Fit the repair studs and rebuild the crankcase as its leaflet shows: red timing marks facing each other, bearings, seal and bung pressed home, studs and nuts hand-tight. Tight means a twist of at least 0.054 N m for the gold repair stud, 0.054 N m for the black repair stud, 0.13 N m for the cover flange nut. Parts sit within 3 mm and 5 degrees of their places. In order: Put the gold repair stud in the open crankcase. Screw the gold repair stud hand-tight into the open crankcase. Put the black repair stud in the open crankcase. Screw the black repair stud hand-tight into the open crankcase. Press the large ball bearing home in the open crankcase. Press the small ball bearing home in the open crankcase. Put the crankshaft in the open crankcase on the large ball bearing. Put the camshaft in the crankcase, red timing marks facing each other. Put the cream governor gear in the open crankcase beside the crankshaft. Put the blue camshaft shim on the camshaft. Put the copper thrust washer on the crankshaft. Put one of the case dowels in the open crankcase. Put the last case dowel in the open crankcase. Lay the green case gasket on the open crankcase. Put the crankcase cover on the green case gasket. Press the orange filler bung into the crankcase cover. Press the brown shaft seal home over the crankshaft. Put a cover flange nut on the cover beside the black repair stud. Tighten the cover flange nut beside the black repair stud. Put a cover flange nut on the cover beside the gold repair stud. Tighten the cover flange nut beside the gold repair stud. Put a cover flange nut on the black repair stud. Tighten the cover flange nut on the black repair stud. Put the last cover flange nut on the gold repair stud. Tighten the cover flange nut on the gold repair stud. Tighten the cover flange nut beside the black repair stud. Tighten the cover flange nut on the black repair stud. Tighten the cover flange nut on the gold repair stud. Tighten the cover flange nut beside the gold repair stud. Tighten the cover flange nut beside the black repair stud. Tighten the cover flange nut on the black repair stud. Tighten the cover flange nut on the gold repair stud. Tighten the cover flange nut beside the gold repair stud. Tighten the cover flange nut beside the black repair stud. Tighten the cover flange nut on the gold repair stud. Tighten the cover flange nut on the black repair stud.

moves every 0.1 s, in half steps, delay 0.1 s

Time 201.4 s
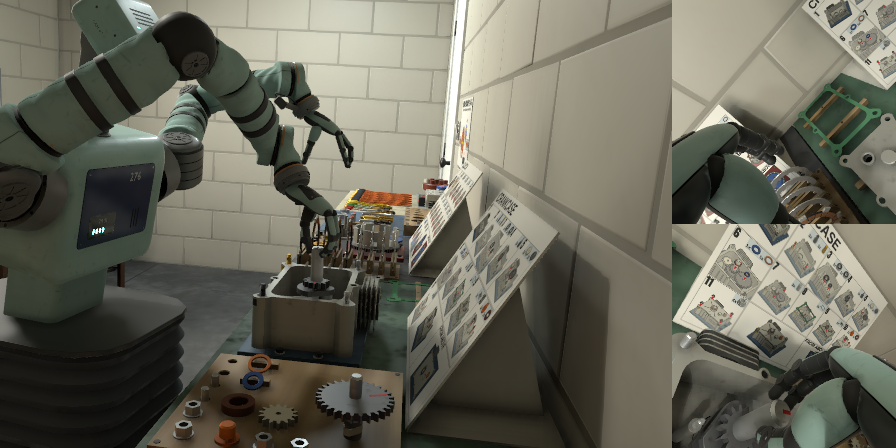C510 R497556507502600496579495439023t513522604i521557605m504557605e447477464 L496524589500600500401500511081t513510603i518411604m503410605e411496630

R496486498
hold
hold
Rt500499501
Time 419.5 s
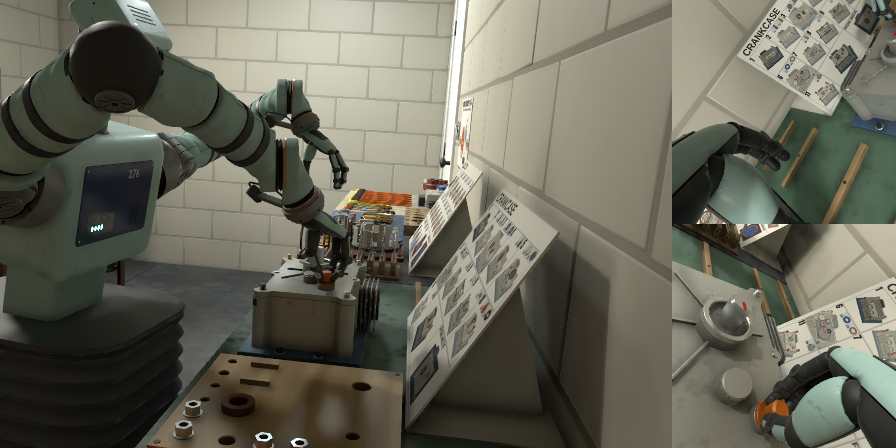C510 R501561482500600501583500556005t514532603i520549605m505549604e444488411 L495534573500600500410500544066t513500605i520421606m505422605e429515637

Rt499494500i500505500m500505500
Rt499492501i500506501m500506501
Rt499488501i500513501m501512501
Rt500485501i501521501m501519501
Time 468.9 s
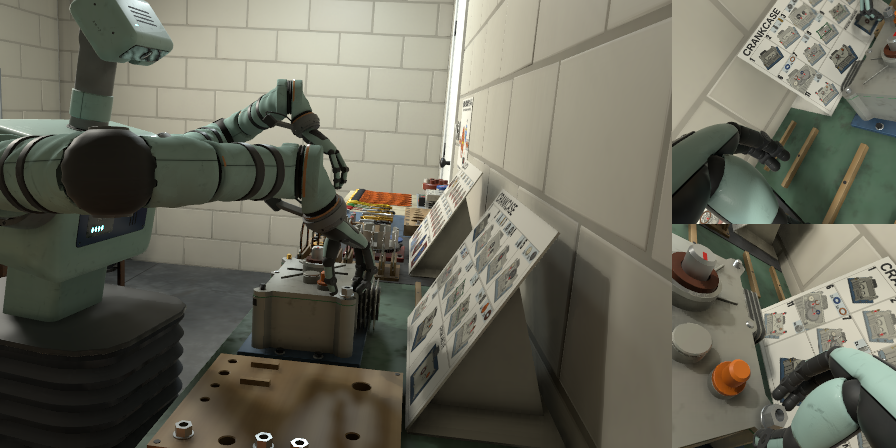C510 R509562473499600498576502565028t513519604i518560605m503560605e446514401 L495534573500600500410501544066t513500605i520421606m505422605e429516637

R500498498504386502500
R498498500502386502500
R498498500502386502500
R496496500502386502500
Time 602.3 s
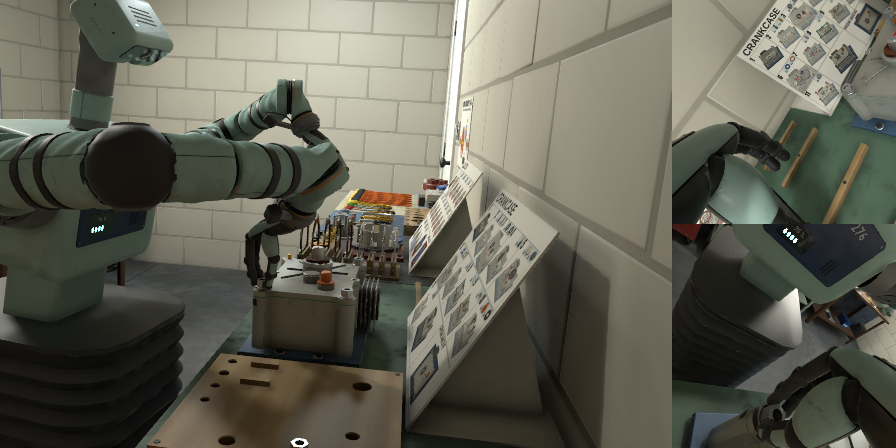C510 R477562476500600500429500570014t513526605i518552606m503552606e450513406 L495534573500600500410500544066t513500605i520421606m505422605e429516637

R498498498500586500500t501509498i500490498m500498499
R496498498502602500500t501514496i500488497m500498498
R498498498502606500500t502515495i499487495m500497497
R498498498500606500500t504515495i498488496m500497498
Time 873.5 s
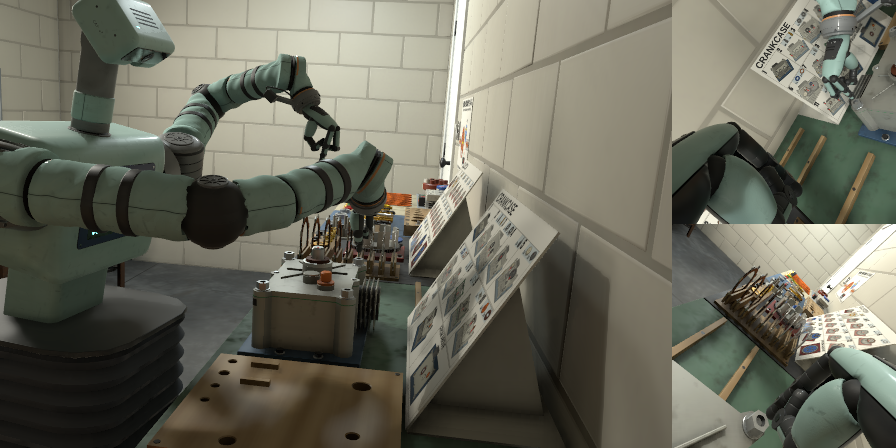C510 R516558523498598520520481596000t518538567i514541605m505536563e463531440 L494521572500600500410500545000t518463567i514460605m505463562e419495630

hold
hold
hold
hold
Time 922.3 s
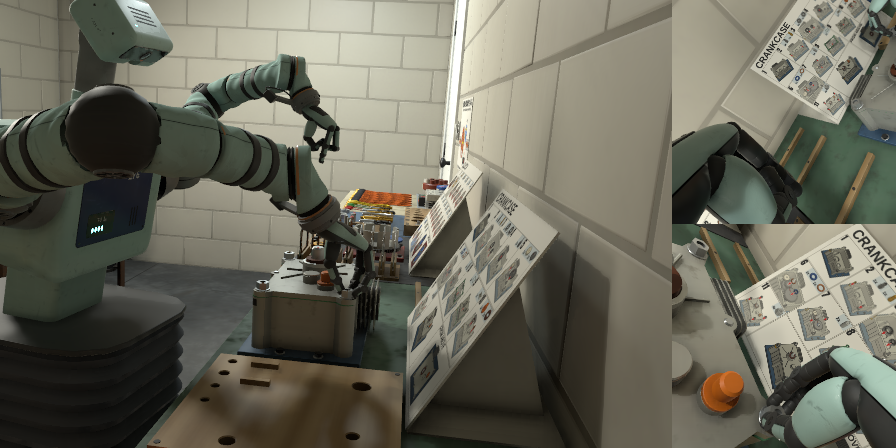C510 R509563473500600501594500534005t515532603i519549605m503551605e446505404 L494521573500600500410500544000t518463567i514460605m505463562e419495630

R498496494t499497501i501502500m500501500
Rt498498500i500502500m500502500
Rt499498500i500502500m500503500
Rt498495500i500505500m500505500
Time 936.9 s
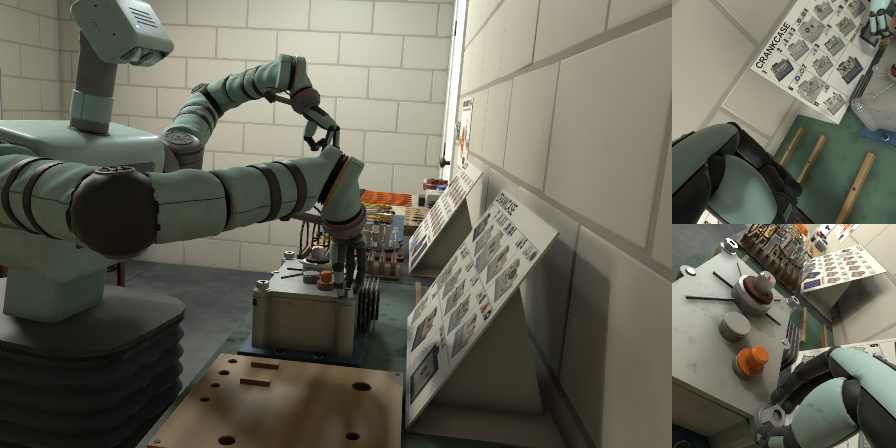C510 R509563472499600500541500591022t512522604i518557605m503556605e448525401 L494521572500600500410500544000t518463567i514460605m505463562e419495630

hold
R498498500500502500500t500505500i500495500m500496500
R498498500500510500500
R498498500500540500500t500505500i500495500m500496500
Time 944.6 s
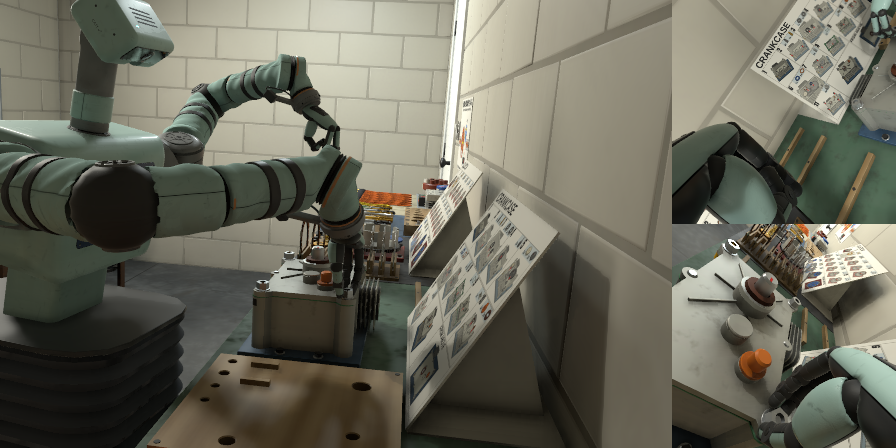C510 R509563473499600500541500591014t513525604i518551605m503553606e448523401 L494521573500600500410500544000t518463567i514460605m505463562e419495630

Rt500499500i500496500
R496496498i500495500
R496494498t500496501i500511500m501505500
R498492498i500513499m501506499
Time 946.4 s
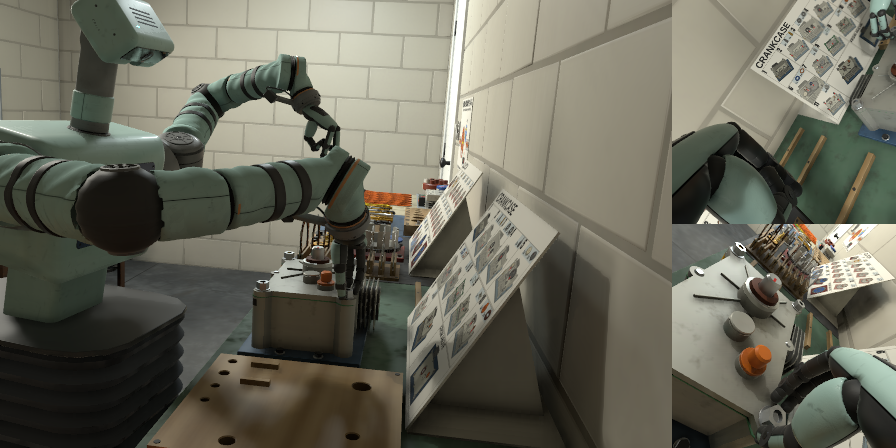C510 R509563473499600500535501594022t513522604i518557605m504557605e449524402 L494521572500600500410500544000t518463567i514460605m505463562e419495630

Rt500505500i500495500m500495500
hold
Ri500494500m500495500
Rt500499500i500494500m500495500
Rt500499500i500498500m500495500
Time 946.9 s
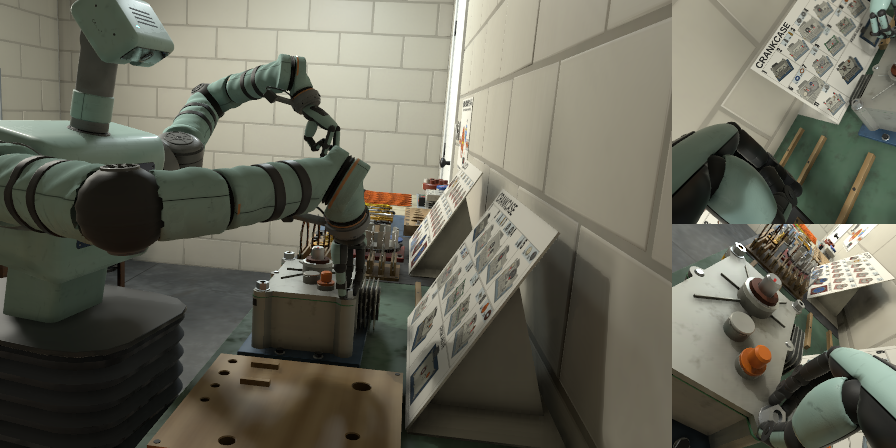C510 R509563473499600500535501594015t513525605i518552606m504552606e449524402 L494521572500600500410500544000t518463567i514460605m505463562e419495630

Rt501516495i499490496m500495498
Rt504531486i499482491m500492495
Rt506541476i498475486m500488492
R498496498502510500500t506539477i498478488m501487493
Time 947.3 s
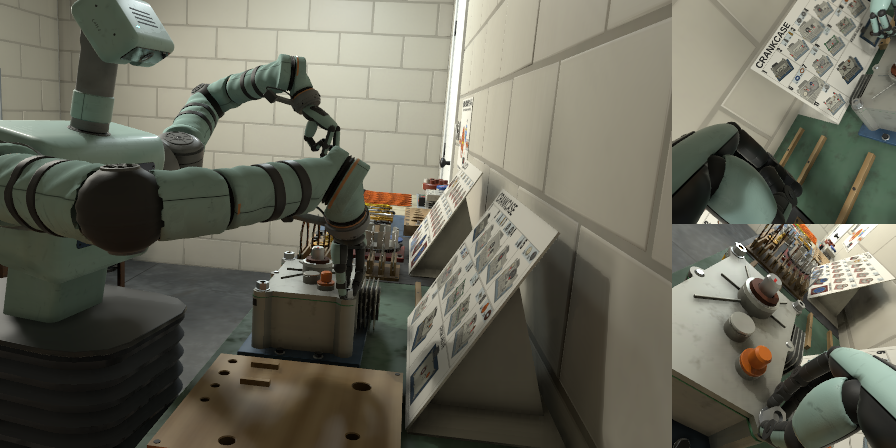C510 R509563473499600500535501594009t513527604i519547604m503551605e449524402 L494521572500600500410500544000t518463567i514460605m505463562e419495630

R502496500500530500500i497481490m501484492
R504498500500544498500t507536478
R504498500500548498500
R506498498500548500500
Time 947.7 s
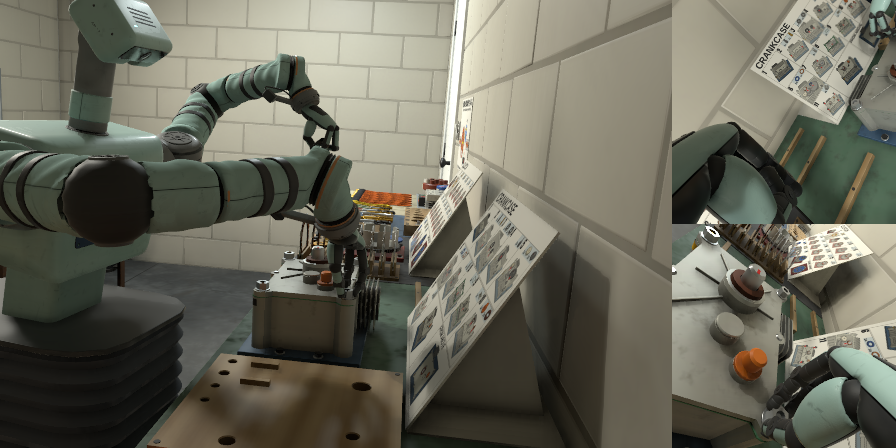C510 R509563473500600500556500583007t511529604i518546604m500552605e447522400 L494521572500600500410500544000t518463567i514460605m505463562e419495630

R506498498500550500500t508535480i498482491
R506498498500550500500t509533481i498483491
R506498498500548500500t510532483i498485493m505485493
R506496498500538500500t510530485i498488494m505486493
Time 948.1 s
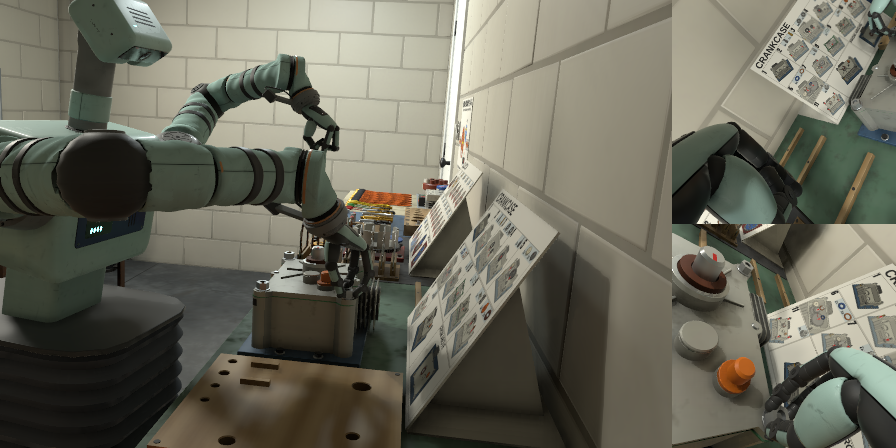C510 R509563473499600501584500554003t508532603i519543603m500551605e446514400 L494521572500600500410500544000t518463567i514460605m505463562e420495630

R506498496500520500500t508526487i498489494m504490495
R504498498t508524489i497491495
Rt507523489i495496497
Rt507522490m500489495
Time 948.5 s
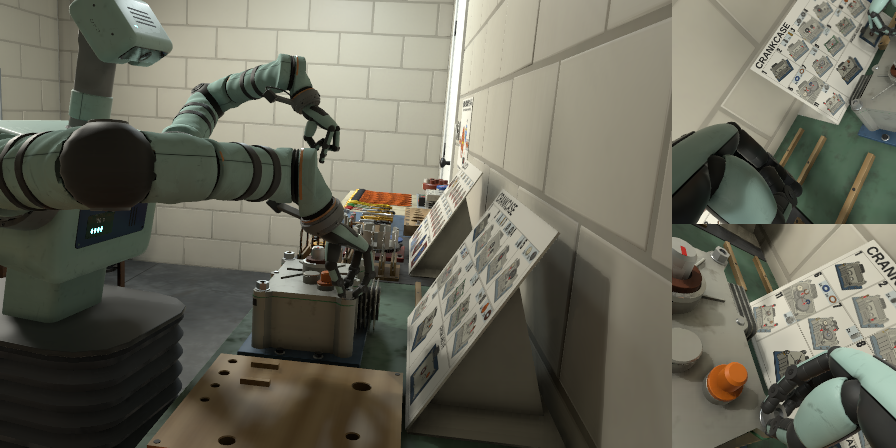C510 R509563473499600501589500546004t508531603i520542603m503554606e446513401 L494521572500600500410500544000t518463567i514460605m505463562e419495630

R502498498i497494497
Rt508523490i498491496m501487495
hold
hold
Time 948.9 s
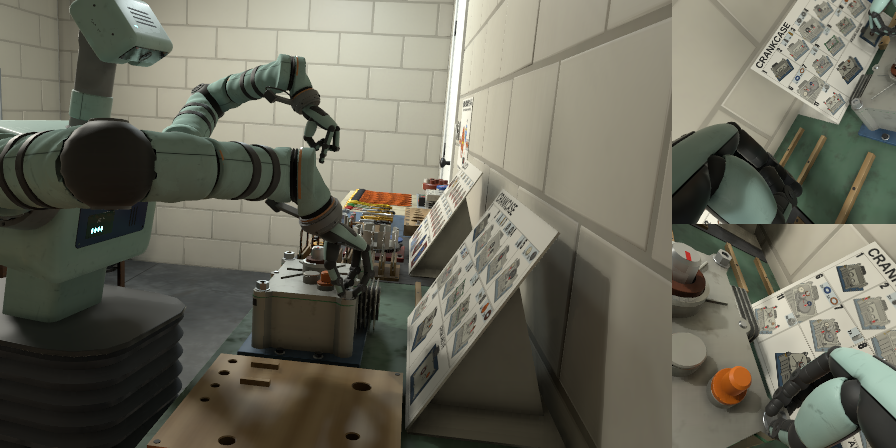C510 R509563474499600501589500546003t505532602i517541602m503553606e446513401 L494521573500600500410500544000t518463567i514460605m505463562e419495630

hold
Rt512525489
Rt510521492i501494496m501490496
R505498490t504508498i500498499m501496499
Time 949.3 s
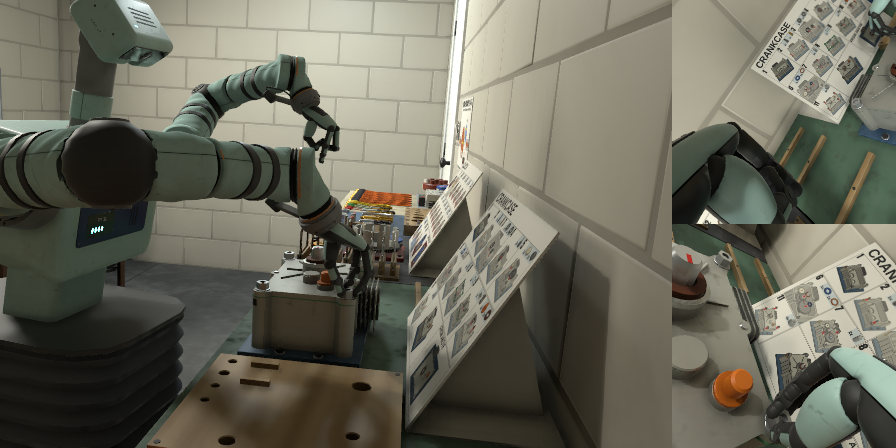C510 R509563474499600501589500546004t504530603i516540602m502553606e447513401 L494521573500600500410500544000t518463567i514460605m505463562e420495630

R507496489t501500500i500501500m499500500
Rt500499500i499501500m500501500
Rt500498500i499503501m500502500
Rt500498500i500504501m500503500
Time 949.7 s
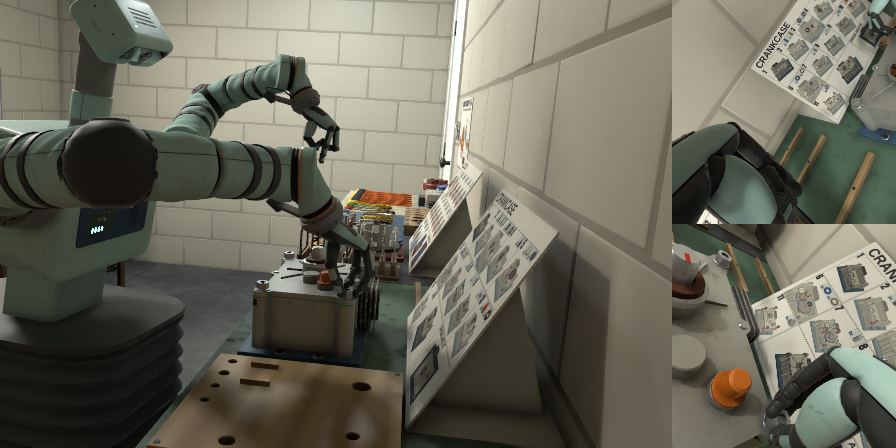C510 R509563474499600501589500546006t503528603i516540602m502554606e447513401 L494521573500600500410500544000t518463567i514460605m505463562e420495630

Rt501495500i499509502m500505500
Rt506492501i499517503
Rt507494501i500521503m501502499
Rt507497501i501524504
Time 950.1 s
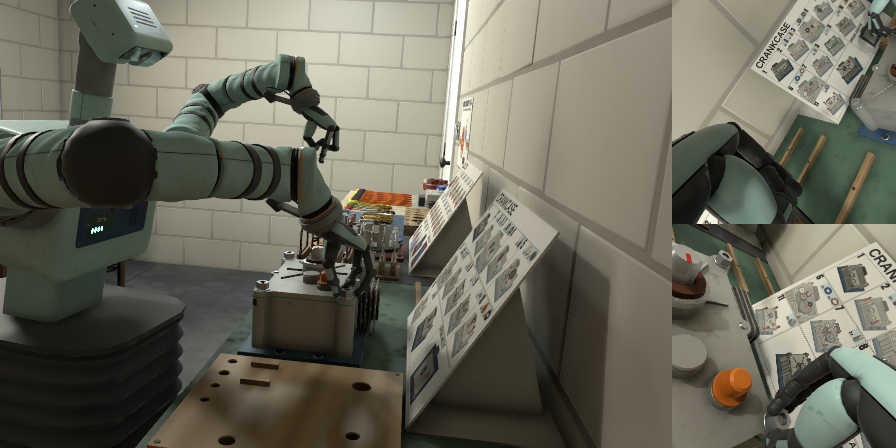C510 R509563474499600501589500546016t506523604i517543601m502559606e447513401 L494521573500600500410500545000t518463567i514460605m505463562e420495630

Ri501525504
Rt503500500i501521502m500499500
Ri500500501
Rt501500500i500492500
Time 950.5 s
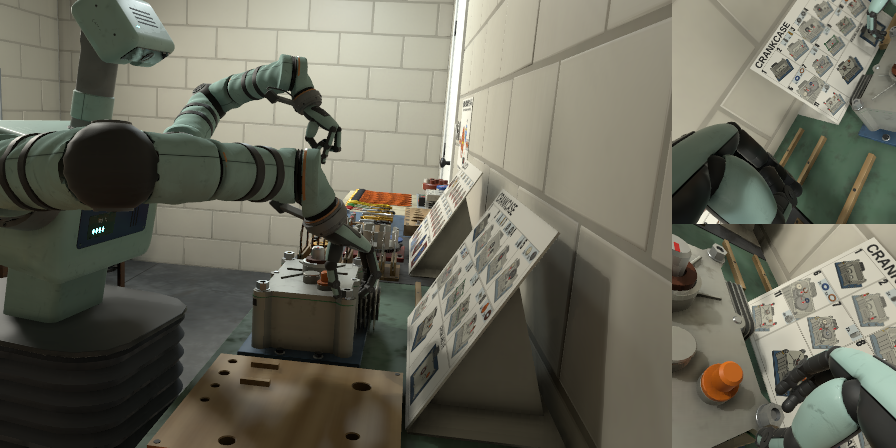C510 R510563472499600501589501546030t512521604i518568605m503558605e446513401 L495522572500600500410500545000t518463567i514460605m505463562e420495630

Ri500489500
hold
hold
hold
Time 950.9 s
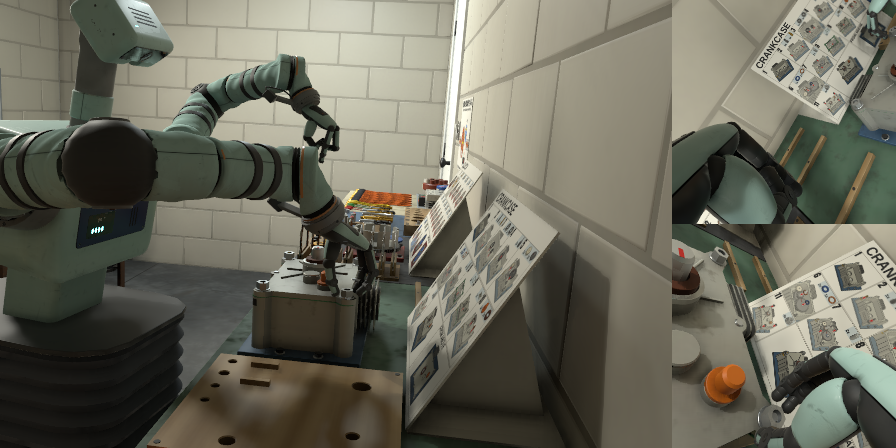C510 R510563473499600501589500546024t512521604i518558605m503557605e446513401 L494521573500600500410500544000t518463567i514460605m505463562e419495630

hold
R498498498
hold
hold
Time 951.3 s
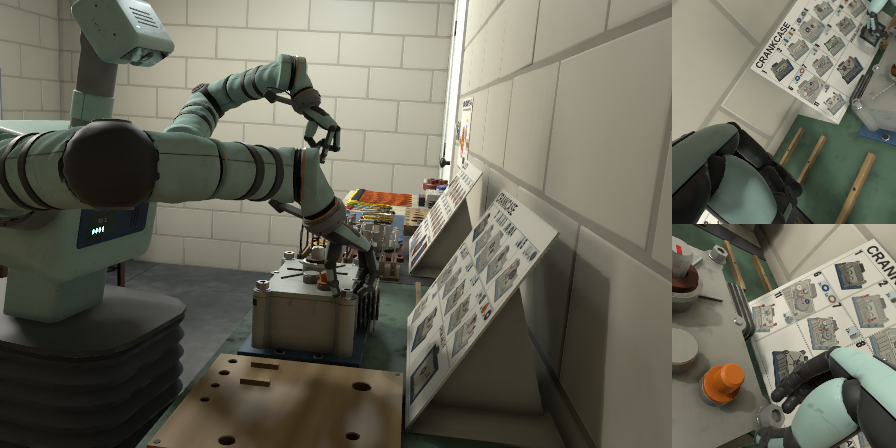C510 R510563473499600501589500546024t512521604i518558605m503557605e446513401 L494521572500600500410500544000t518463567i514460605m505463562e419495630

hold
hold
R498498498500492500500
R496498498500486498500t501506499i500496499m501498499
R496496498500490498500t500501500i500499500m500499500
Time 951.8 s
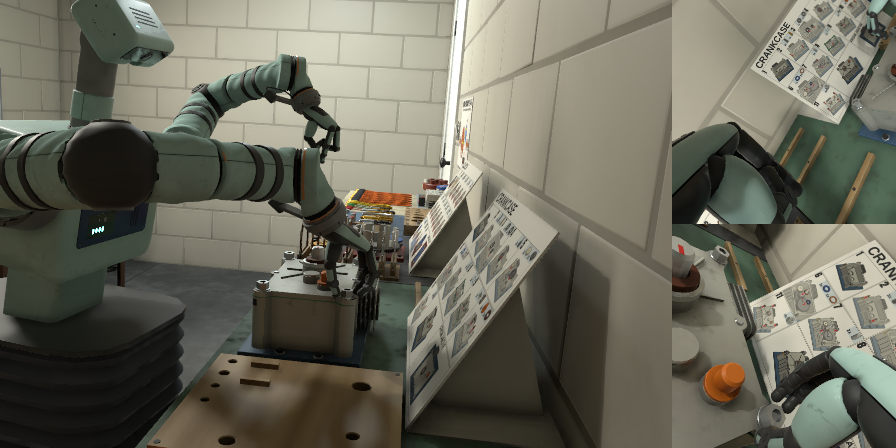C510 R510563473499600501588500548024t512521604i518558605m503557605e446513401 L494521572500600500410500544000t518463567i514460605m505463562e419495630

Rt501505499i500496499m500498499
Rt501513497i500492498m500495499
Rt500499501i500501501m500500501
R498498498500496500500t500496501i500504501m500502501
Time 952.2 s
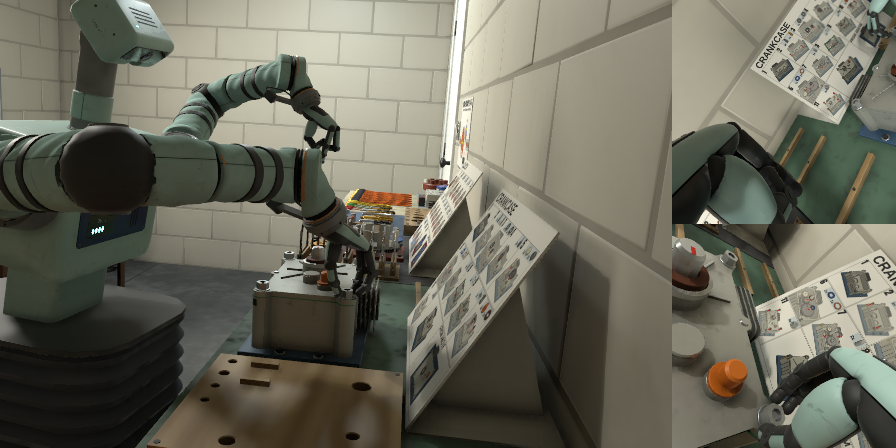C510 R510563473500600500585500552017t513525604i518553604m503555604e446514400 L494521572500600500410500544000t518463567i514460605m505463562e419495630

R496496500500476500500t500495501i500506501
R494496502500454502500i500503500
R494496500500446500500t500499500i500501500
R494498498500448500500
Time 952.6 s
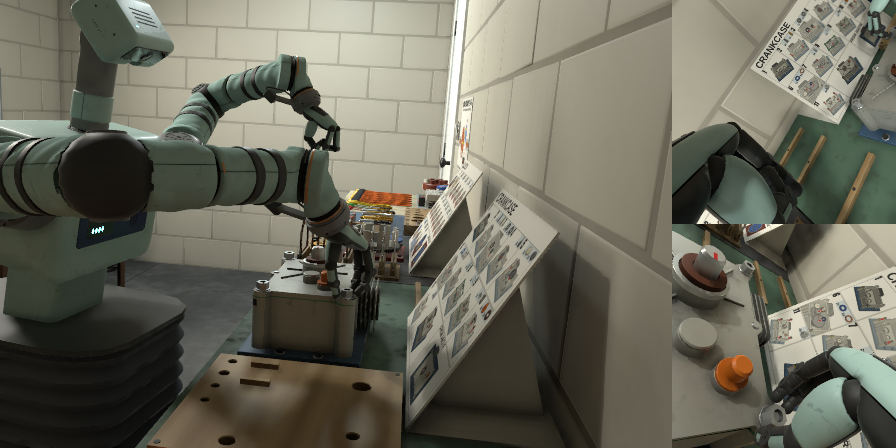C510 R509563473499600500574501567023t513521605i518557605m503557605e446516400 L494521572500600500410500544000t518463567i514460605m505463562e419495630

R496498498502468500500
hold
R496496500500498500500
hold
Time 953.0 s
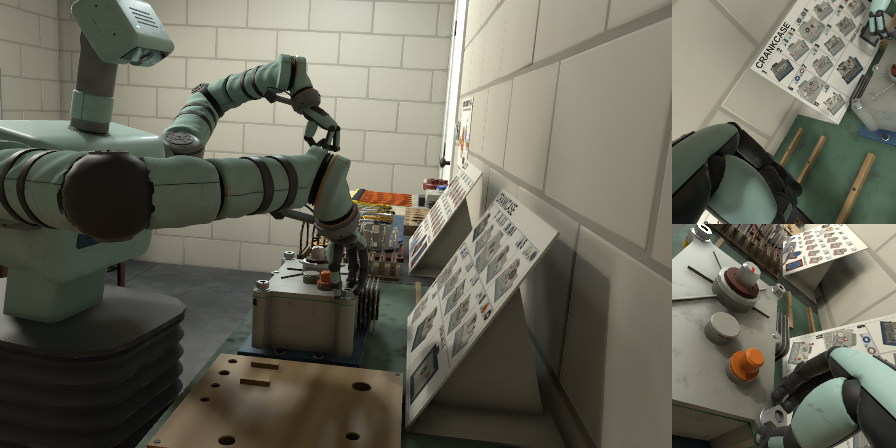C510 R509563473499600501556500583023t513521605i518557605m503557605e447520400 L494521572500600500410500544000t518463567i514460605m505463562e419495630

hold
R498498498t500503500i500498500m500497500
Rt500505500i500496500m500495500
Rt500505500i500495500m500495500
Rt500505500i500495500m500495500
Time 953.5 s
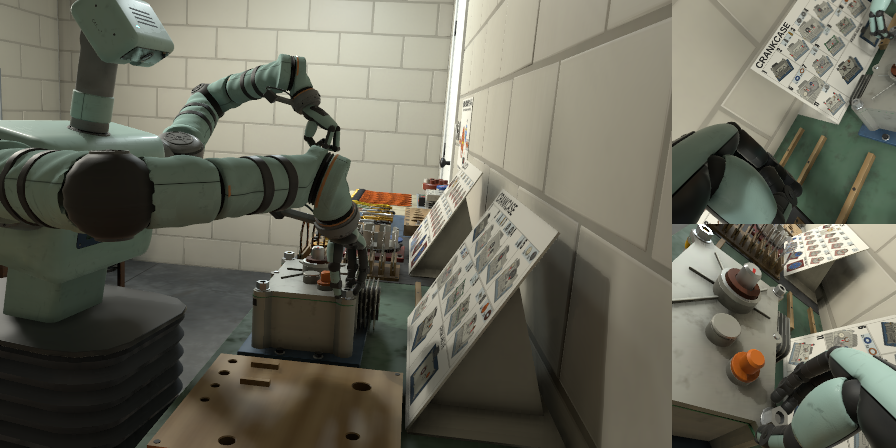C510 R509563473499600500555500583018t513524605i518555605m503554605e447520400 L494521572500600500410500544000t518463567i514460605m505463562e419495630

Rt500505500i500495500m500499500
Rt500499500i500495500
Ri500495500
Rt501516494i499492496m501493497
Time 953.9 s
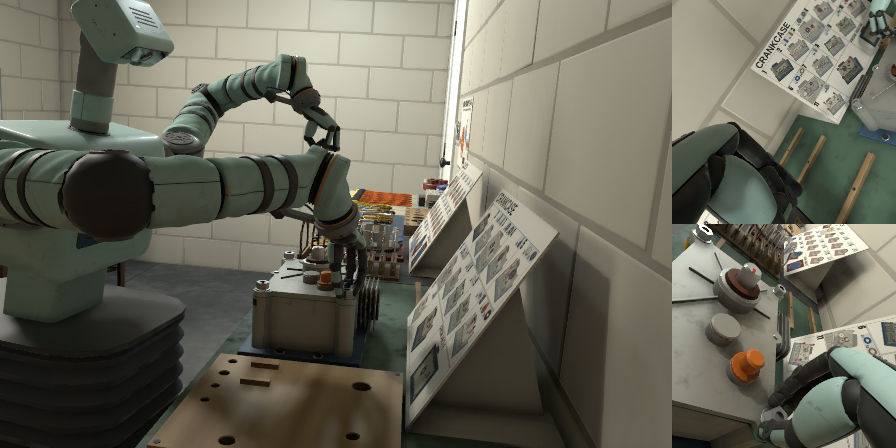C510 R509563473499600500555500583013t513526605i518550605m503553606e447520400 L494521572500600500410500544000t518463567i514460605m505463562e419495630

Rt503529487i499485492m501489495
Rt503527489i499487493
Rt504529487i499486493m500488495
Rt504531484i498485493m500486494
Rt504530485i499486493
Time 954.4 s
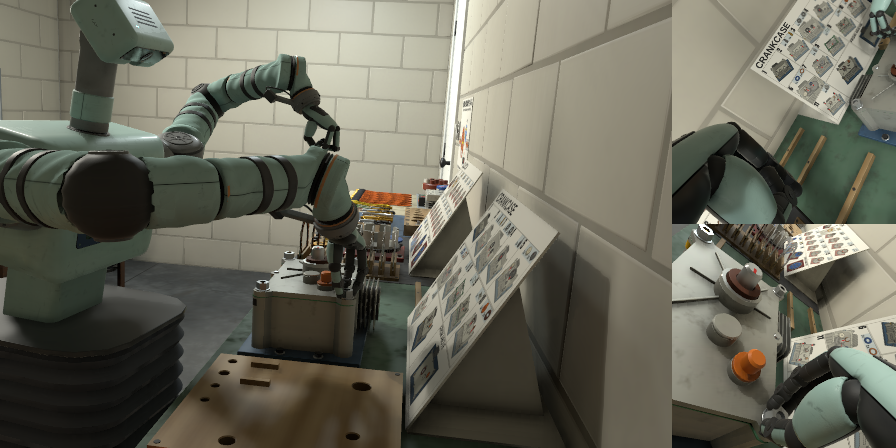C510 R509563473499600500555500583008t513529604i518546604m503553605e447520400 L494521572500600500410500544000t518463567i514460605m505463562e419495630

R500498498500504500500t505533482i498486493m501485493
R502498500500508500500t506534480m502482491
Rt506534479i498494496
Rt508535479i499490494m502479490
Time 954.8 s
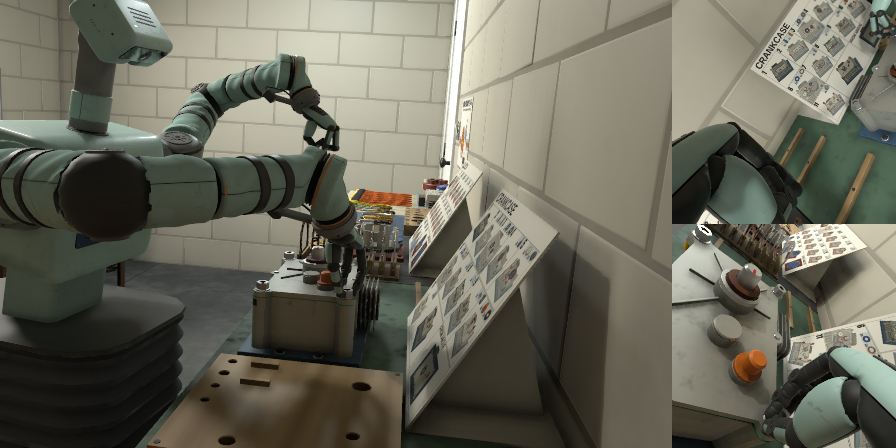C510 R508563473499600501557500582002t511531603i517536599m503554606e446520400 L494521572500600500410500545000t518463567i514460605m505463562e419495630

Rt507534480i500490494
hold
R506498494t503526487i499493496m505486494
R505496492t500509497i500497499m503496499
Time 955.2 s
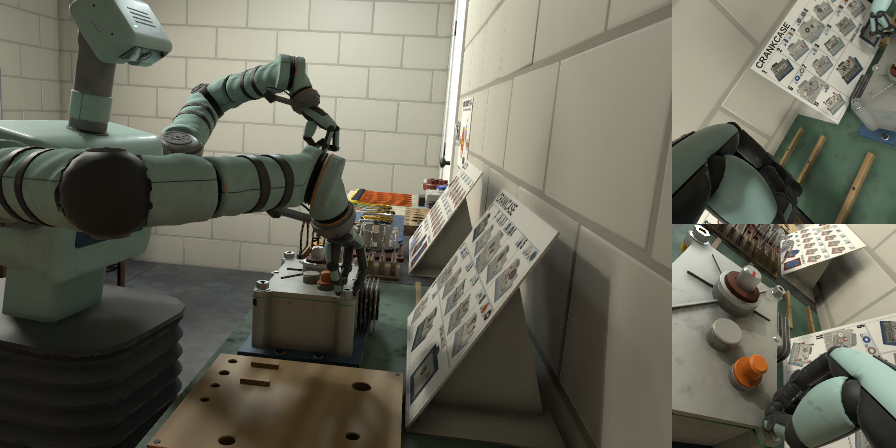C510 R508563474499600501558500582000t513532603i517537600m499551606e447520400 L494521573500600500410500544000t518463567i514460605m505463562e420495630

R505494492t499499500i500500499m501502500
Rt499498500i500501500m499503500
Rt499497500m499504500
Rt499498500i500503501m500504500
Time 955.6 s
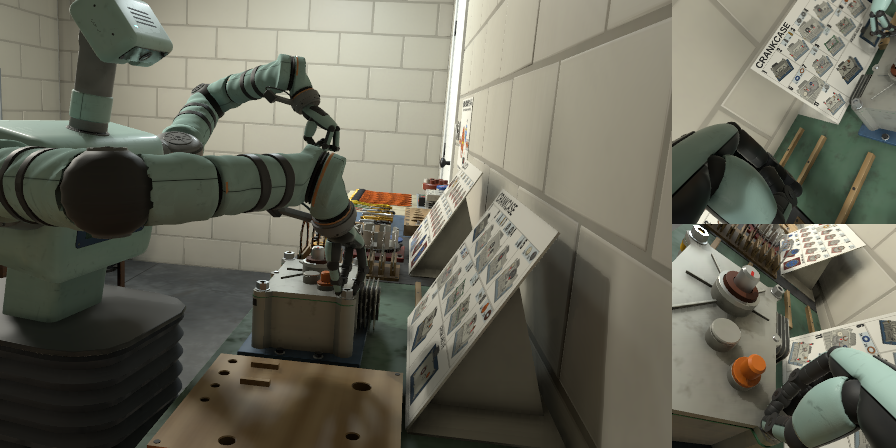C510 R508563474499600501558500582003t514530604i518537600m501553606e447520400 L494521573500600500410500544000t518463567i514460605m505463562e419495630

Rt498494499i501509502m500506499
Rt498492500i500518504m501504499
Rt499492500i500523505m502501499
Rt500496501i499526506m502499500
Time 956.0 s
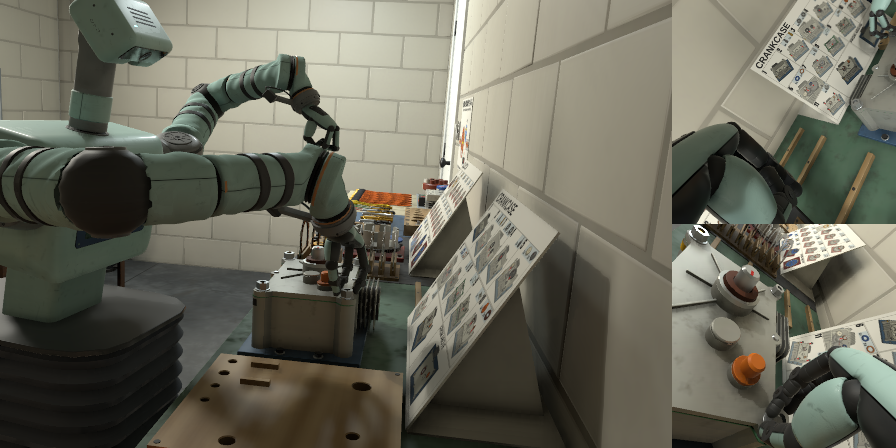C510 R508562473499600501558500582015t512523604i518541599m501559605e446519400 L494521572500600500410500545000t518463567i514460605m505463562e419495630

R506496498i498526504m502500500
R500490500i500505501m501500500
R496490498i501496500
R496492496i501491500
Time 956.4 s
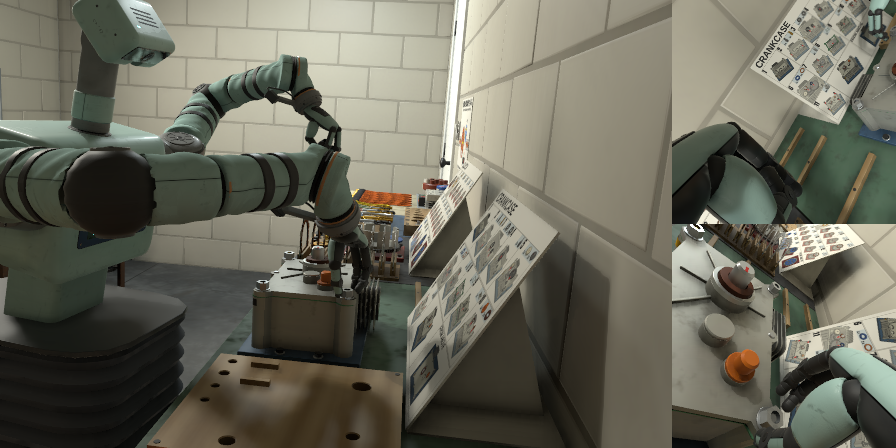C510 R510562473499600500558500581031t512520604i517567605m503559605e447519400 L495522572500600500410500544000t518463567i514460605m505463562e419495630

hold
R498498496
hold
hold
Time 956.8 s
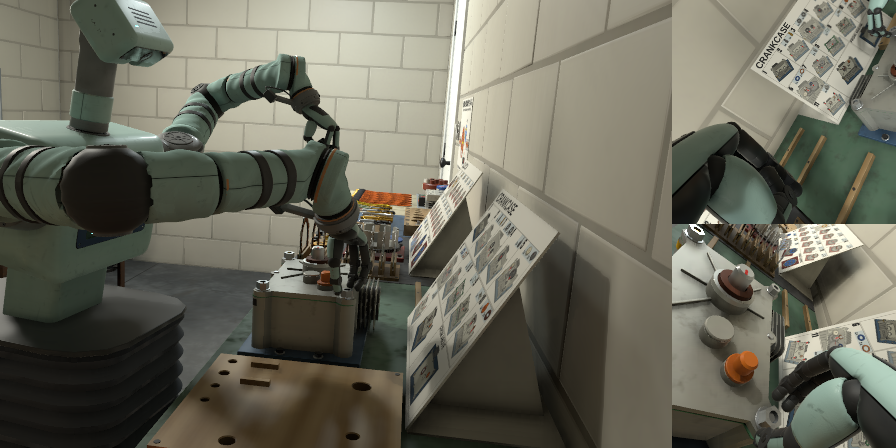C510 R509561472499600500558500581026t512520605i518559605m503559605e446519400 L494521572500600500410500544000t518463567i514460605m505463562e419495630

R500498500500464500500t500501500i500499500m500498500
R500500500500426500500t501506499i500497500
R500502500500414500500t500501500i500499500m500499500
R500504498500412500500t501507498i500496499m500498499
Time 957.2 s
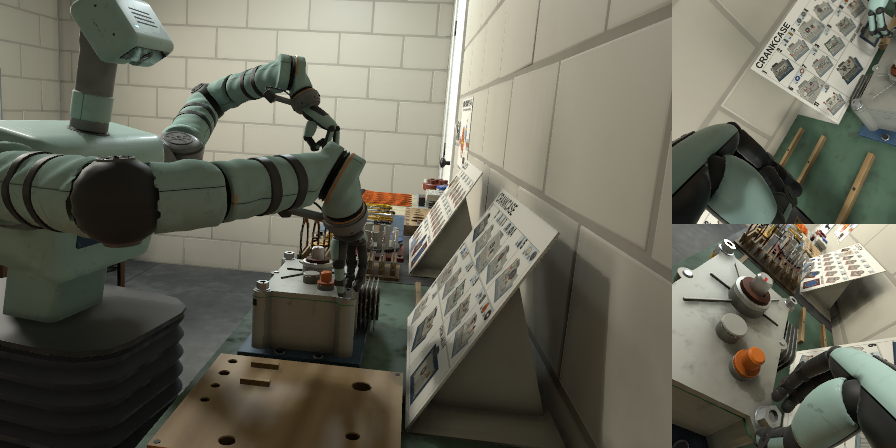C510 R509562472499600500534500594024t513521604i518558605m503557605e449523403 L494521572500600500410500544000t518463567i514460605m505463562e419495630

R498504498500412500500t500498500i500501500m501500500
R496504500500418500500m500500501
R496500500500450498500i500502501m500501501
R498498500498482498500
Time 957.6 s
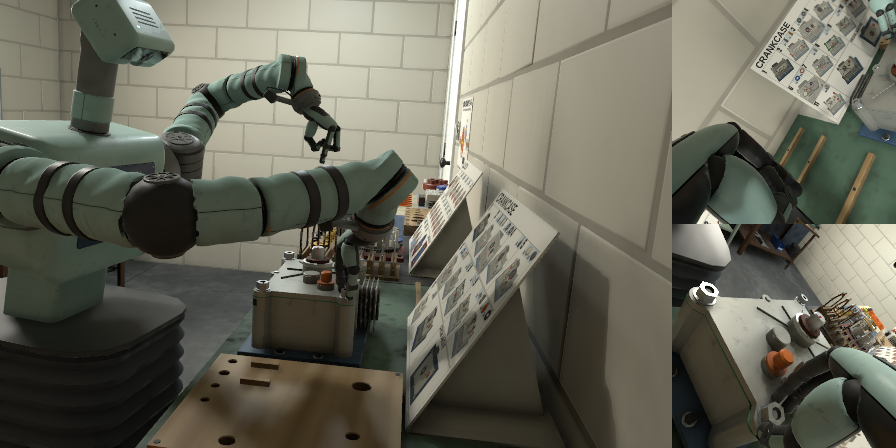C510 R510563472499600500469499595021t513523604i518557605m504557605e457527416 L495521572500600500410500544000t518463567i514460605m505463562e419495630

R496498498498498500500
hold
R498498496t500502501i500497500m500497500
Rt500504501i500494500m500494500
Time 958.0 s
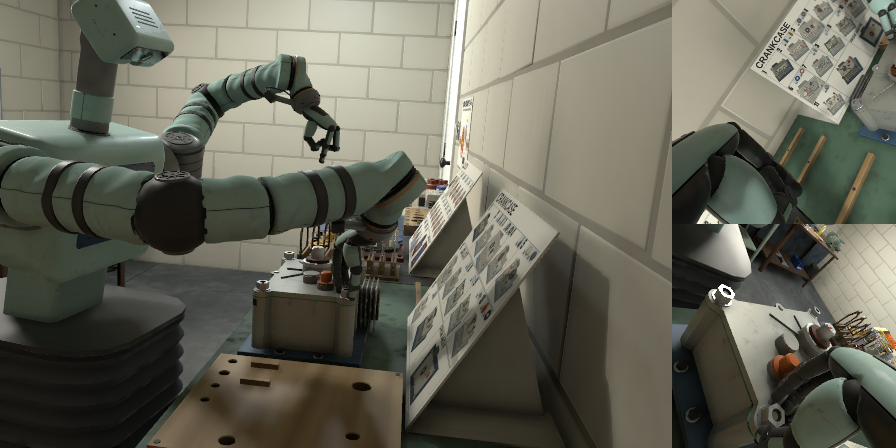C510 R510563472499600500462500592023t513522604i518557606m503557606e458527418 L494521572500600500410500544000t518463567i514460605m505463562e419495630

R496498498
R496498498498502500500t500506500i500494500m500494500e500510502
Rt500506500i500494500m500495500e500514504
R498498498500502500500t500502499i500498499m500499499
